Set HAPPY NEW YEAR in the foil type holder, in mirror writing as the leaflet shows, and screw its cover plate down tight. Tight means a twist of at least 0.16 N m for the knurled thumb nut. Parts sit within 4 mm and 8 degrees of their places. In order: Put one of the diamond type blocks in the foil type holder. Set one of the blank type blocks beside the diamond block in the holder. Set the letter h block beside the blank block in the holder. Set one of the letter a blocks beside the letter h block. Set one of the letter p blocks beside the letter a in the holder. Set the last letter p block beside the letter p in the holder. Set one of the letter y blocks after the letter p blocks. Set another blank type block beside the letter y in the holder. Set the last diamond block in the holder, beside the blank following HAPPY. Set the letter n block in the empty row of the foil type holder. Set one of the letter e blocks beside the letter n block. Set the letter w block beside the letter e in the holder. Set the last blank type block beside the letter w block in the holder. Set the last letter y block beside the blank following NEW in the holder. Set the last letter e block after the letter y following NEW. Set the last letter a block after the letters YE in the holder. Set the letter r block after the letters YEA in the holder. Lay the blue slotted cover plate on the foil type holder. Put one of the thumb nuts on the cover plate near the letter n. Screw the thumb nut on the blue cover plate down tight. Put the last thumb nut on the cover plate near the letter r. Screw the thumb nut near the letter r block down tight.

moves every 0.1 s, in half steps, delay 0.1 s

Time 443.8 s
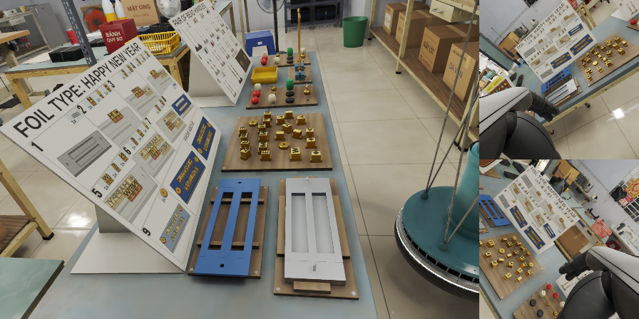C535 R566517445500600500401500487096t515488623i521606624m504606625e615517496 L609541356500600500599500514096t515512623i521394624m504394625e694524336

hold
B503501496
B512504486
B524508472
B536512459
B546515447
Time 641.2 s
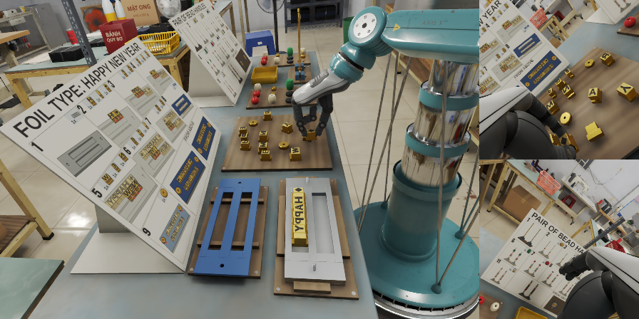C535 R521517487500600500407500537096t515488623i521606624m504606625e588517508 L531585392500600500600500492006t515468624i515440626m507456564e598526331

L497492488
L496496482
L496500479
L496500479
L496502479
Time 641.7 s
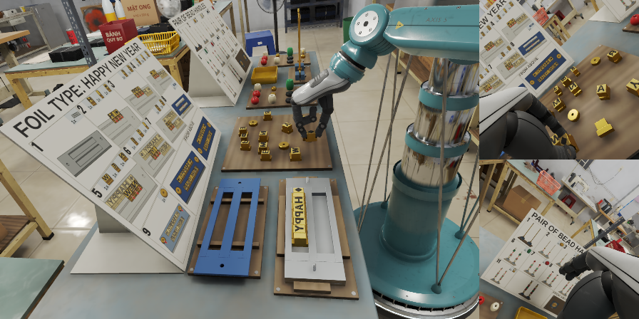C535 R521517487500600500407500537096t515488623i521606624m504606625e588517508 L530584387500600500600500492006t515468624i515440626m507456564e598523327

L495502476
L495500476
L494498478
L494498481
L496500479500502500500
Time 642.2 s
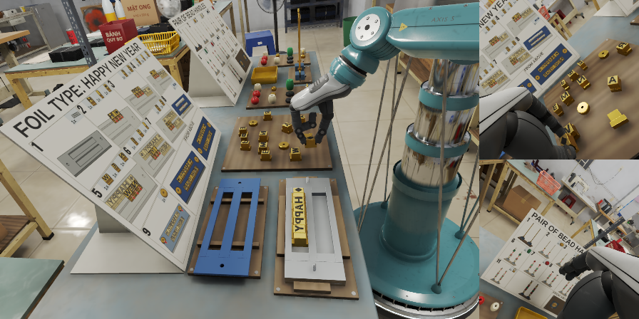C535 R521517487500600500407500537096t515488623i521606624m504606625e588517508 L529584381500600500600500492006t515468624i515440626m507456564e597520323

L495500476
L494498478
L494498478
L496500479e493484482
L496500479
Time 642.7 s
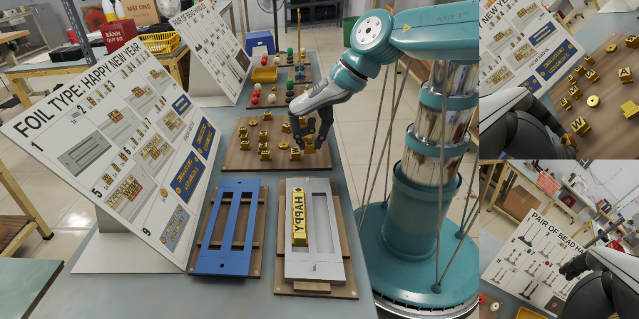C535 R521517487500600500407500537096t515488623i521606624m504606625e588517508 L527584376500600501600500491006t515468624i515440626m507456564e596516318

L497500478
L497500478
L494500478
L494498478
L497498478
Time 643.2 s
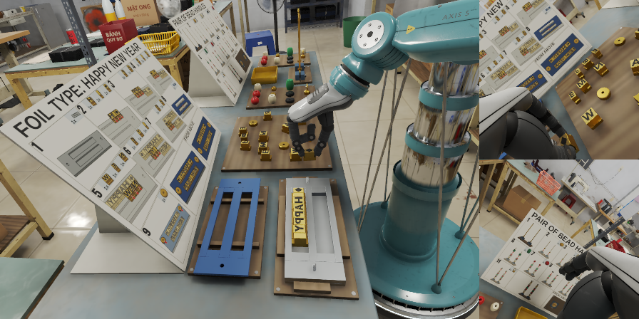C535 R521517487500600500407500537096t515488623i521606624m504606625e588517508 L526584370500600501600500491006t515468624i515440626m507456564e595512314

L497498478
L496500479
L494500481
L493500480500502500500
L493500480
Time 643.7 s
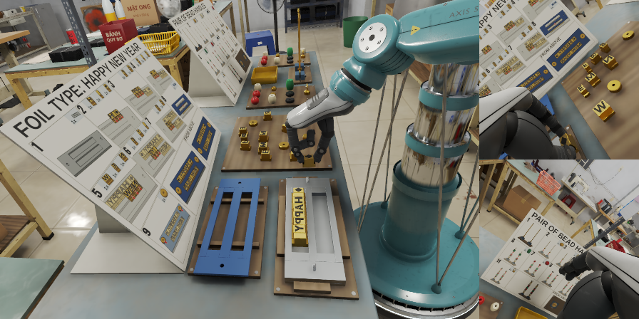C535 R521517487500600500407500537096t515488623i521606624m504606625e588517508 L525584365500600501600500491006t515468624i515440626m507456564e595509312

L494502481
L495500486
L496500492
L498500496
hold
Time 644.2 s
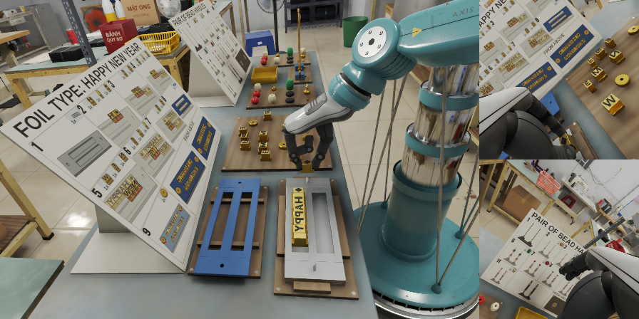C535 R521517487500600500407500537096t515488623i521606624m504606625e588517508 L524584361500600501600500491006t515468624i515440626m507456564e594506310

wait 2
L500500497
L499500494
L497500490
L497500488
L496500482
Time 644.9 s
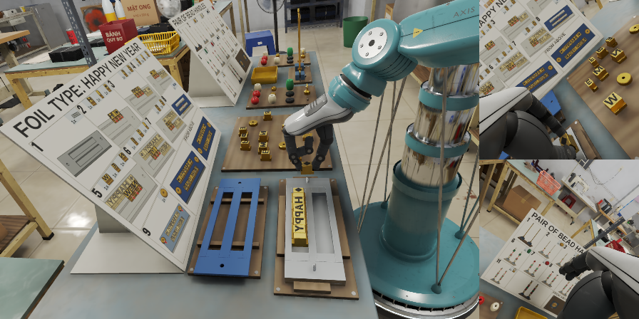C535 R521517487500600500407500537096t515488623i521606624m504606625e588517508 L523584360500600501600500491006t515468624i515440626m507456564e594505309

L494500478
L494500478e491482488
L494500478
L494498478
L495498476
